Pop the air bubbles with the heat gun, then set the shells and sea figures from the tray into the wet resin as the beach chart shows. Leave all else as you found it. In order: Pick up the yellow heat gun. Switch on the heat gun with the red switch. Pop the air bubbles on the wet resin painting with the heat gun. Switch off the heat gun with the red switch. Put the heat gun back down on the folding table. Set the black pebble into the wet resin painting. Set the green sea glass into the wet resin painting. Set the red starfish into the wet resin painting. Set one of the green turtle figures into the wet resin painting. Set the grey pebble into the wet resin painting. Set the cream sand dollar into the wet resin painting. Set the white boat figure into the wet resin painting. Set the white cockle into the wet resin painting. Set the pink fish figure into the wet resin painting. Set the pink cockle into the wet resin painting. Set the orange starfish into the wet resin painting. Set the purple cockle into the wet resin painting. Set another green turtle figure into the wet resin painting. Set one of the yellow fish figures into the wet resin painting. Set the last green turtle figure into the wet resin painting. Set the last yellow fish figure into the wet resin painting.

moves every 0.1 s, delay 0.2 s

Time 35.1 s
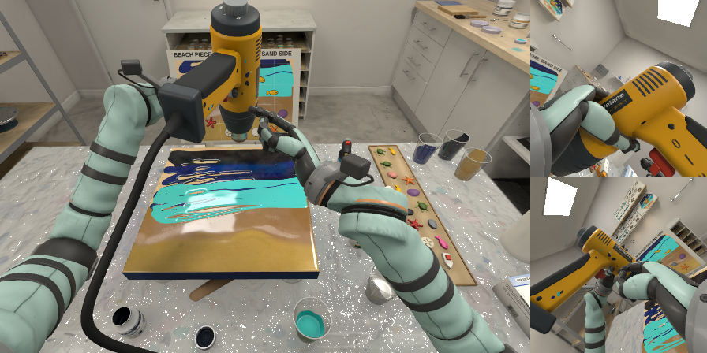C545 R492556325402485511511499599000t527565579i524593602m505534554e577611263 L490548354590490458460512409066t510501605i516418606m503426607e415600298 E514542

R489494502e498490512
R488494501
R489495500
R491496500
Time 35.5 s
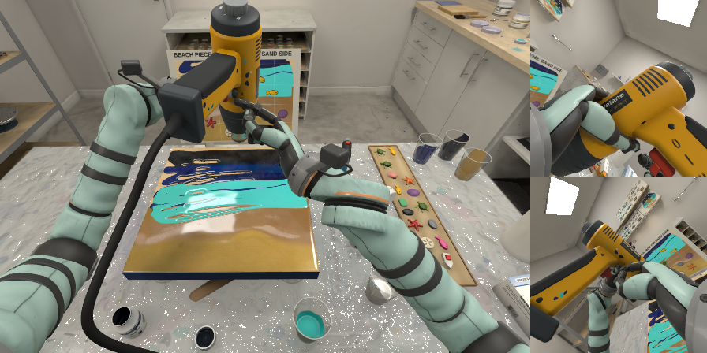C546 R486554327402485511511498599000t527565579i524593602m505534554e575607267 L490548354590490458460512409066t510501605i516418606m503426607e415600298 E514542

R494496500
R496497499
hold
hold
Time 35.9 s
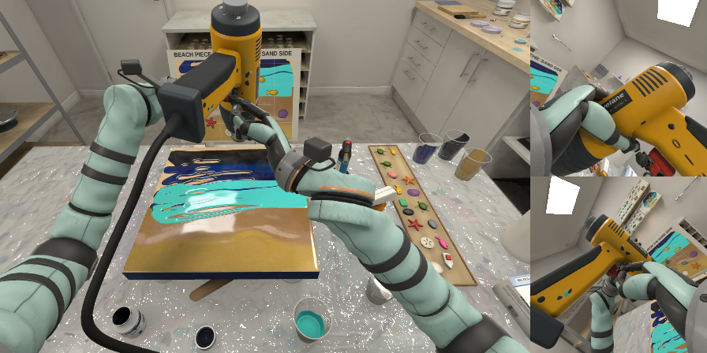C546 R483553328402485511511498599000t527565579i524593602m505534554e572607269 L490548354590490458460512409066t510501605i516418606m503426607e416600298 E514542

hold
R501497498
R501496497
R501496496
R501496496
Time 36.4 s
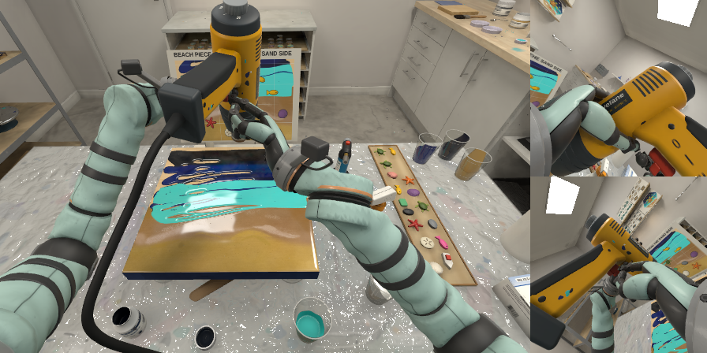C546 R483553328402485511511498599000t527565579i524593602m505534554e571607269 L490548354590490458460512409066t510501605i516418606m503426607e415600298 E514542

R500496496
R500497496 Lt517464498i499520502m500517497
R501498495e503498501
R501498495e506496502
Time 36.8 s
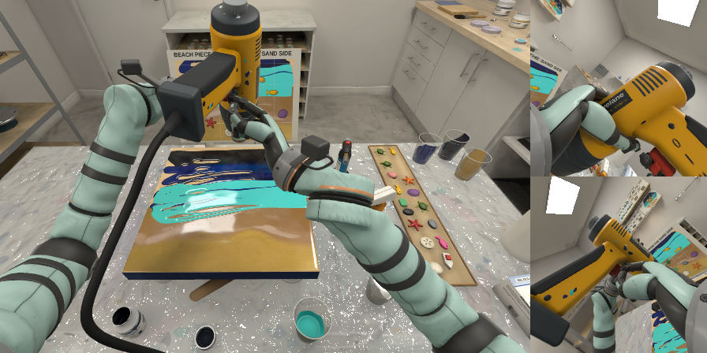C546 R482552327402485511511498599000t527565579i524593602m505534554e571607269 L490548354590490458460512409066t511501605i516418606m503426607e415600298 E514542

R500498494i500499500e506496502
R500499494
R500499494i500497501e503498502
R500498494 L501497499
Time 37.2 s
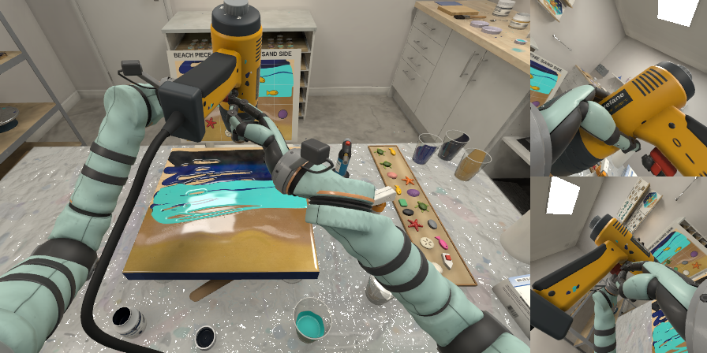C545 R482552326402485511511498599000t527565579i524596600m505534554e572606269 L491548354590490458460512409066t511501605i516419606m502426607e415600298 E514542

R500498494
R500498495i500496502
R500498495
hold
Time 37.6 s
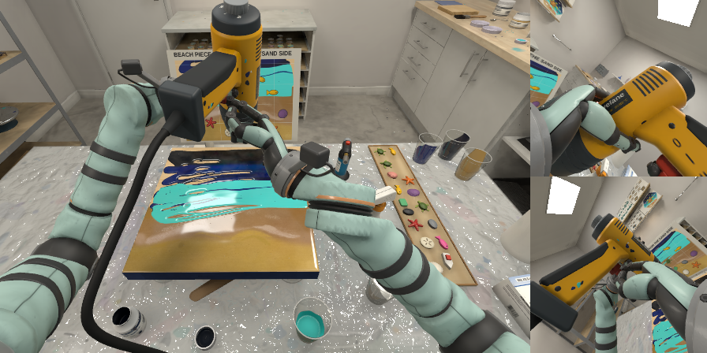C546 R482552324402485511512498599000t527565579i525594601m505534554e573606269 L491548354590490458460512409066t511501605i516419606m502426607e416600298 E514542

R500498496
hold
Ri499497501
Ri500499500
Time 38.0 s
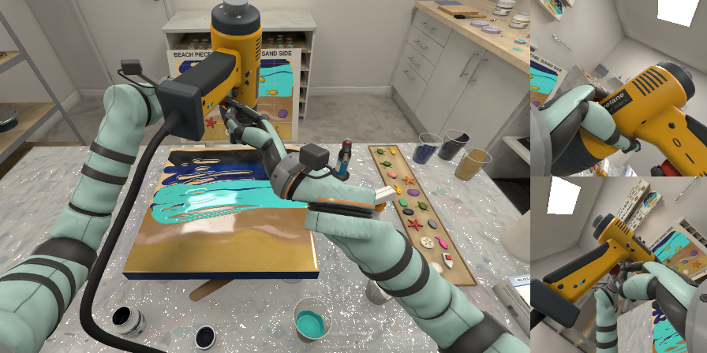C545 R482552324402485511511498599000t527565579i524591603m505534554e572606269 L490548354590490458460512409066t511501605i516419606m502426607e416600298 E514542

hold
R503500499
R506502499i500501500
R512503498
R518504496i500501499
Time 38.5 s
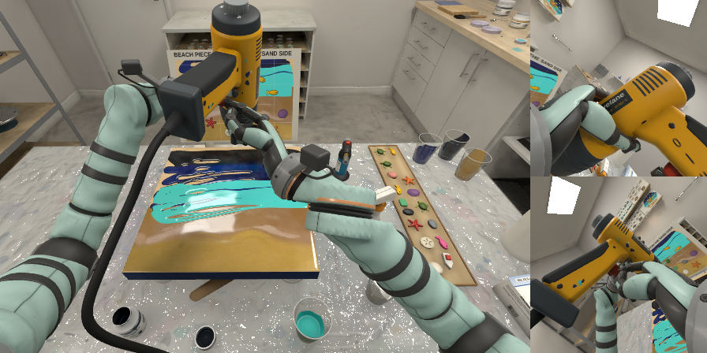C546 R482552324402485511511498599000t527565579i524591603m505534554e573606269 L491548354590490458460512409066t511501605i516419606m502426607e416600298 E514542

R523505493 Lt515464498
R527507490
R529508489500501500500i500501500 L498497499497499501500
R530508490500502499500e529500482 L493499502497497500500
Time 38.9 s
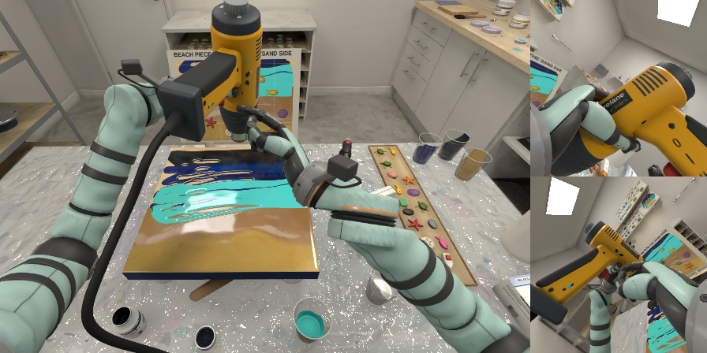C546 R492556322402485511512498599000t527565579i524592602m505534554e583608263 L491548354590490458460512409066t511501605i516419606m502426607e416600298 E514542

R529509492499504498500 L485500506496494499500
R529509493498506497500 L477501510495492498500
R529509494498507496500 L470502514495490497500
R529510494498507495500 L465502517494488497500
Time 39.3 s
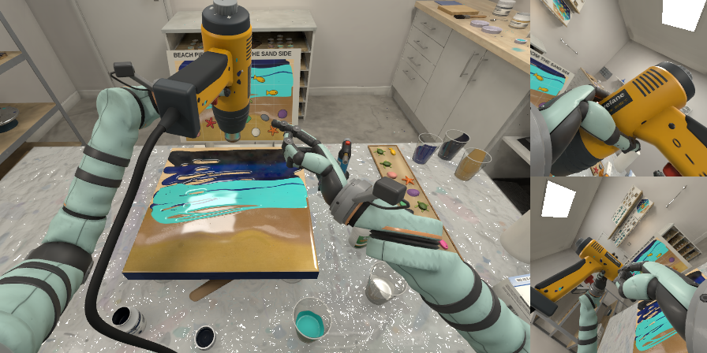C545 R505561319402488518518499598000t527565579i524592602m505534554e593609255 L484549358593486466467510406066t511501605i516419606m502426607e412601296 E514542

R530510494498507495500e523497479 L462502518493487497500e493505489
R530510493498507496500 L461503518494486496500e495506490
R530510493498507496500 L462504518494486496500e492503490
R529510493498507496500 L462506519494486496500e491502491
